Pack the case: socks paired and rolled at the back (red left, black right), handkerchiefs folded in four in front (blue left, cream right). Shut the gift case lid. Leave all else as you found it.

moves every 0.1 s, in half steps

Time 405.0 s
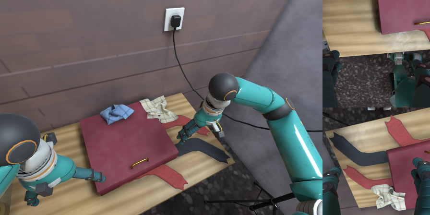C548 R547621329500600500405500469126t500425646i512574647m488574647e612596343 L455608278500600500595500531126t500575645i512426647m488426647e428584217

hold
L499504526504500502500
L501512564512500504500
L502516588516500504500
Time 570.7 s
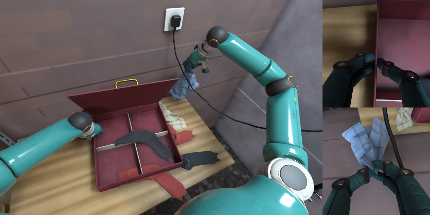C548 R544610415481588543408500460000t500491645i512502647m488501645e618586362 L437663347488593536595500531000t500507644i512492646m488493646e418589259

Li500525485m500525485
hold
hold
hold
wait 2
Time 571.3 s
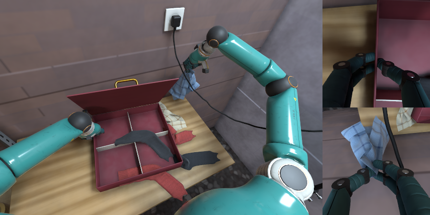C548 R544610415481588543408500460000t500491645i512502647m488501645e618586362 L437663347488593536595500531000t500507644i512492646m488493646e418589259

hold
hold
L498498492500498500500
L496498486500496500500
L494498482
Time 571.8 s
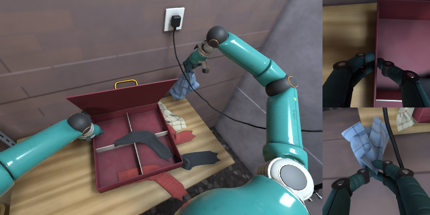C548 R544610415481588543408500460000t500491645i512502647m488501645e618586362 L436663345487593536594501533000t500507644i512492646m488493646e417589258

L494498482500496500500
L494498484500494500500
L494498484
L496498484498496500500
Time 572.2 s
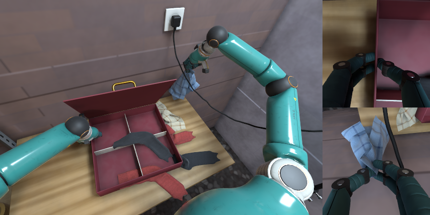C548 R544610415481588543408500460000t500491645i512502647m488501645e618586362 L435663342486593535593501536000t500507645i512492646m488493646e416588255

L496498484498496498500
L494500484500496498500
L494500484500494500500
L496498482
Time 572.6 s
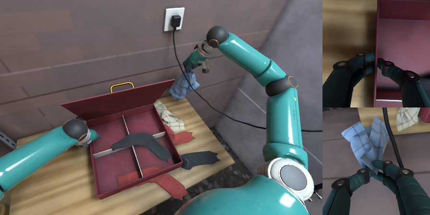C548 R544610415481588543408500460000t500491645i512502647m488501645e618586362 L434663339485593535592500539000t500507645i512492646m488493646e416588252

L494498482500496500500
L494498484500496500500
L494500484500496500500
L494500484500494500500
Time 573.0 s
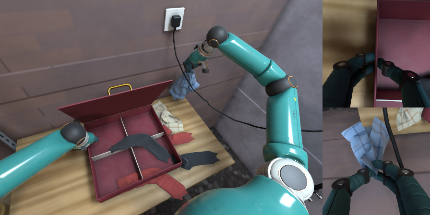C548 R544610415481588543408500460000t500491645i512502647m488501645e618586362 L433663335484592534591500542000t500507645i512492646m488493646e415588249

L494498484
L498498490498498500500
hold
hold
L504498500t500478488i500519490m500519489
